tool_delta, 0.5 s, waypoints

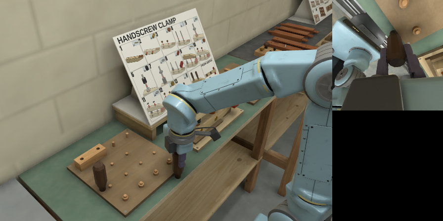R 43 591 602, 0 100 0, -40 0 92, 29. Base. Camera 665, 0 57 82, 100 0 0

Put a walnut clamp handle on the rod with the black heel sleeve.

R471524442500500485471
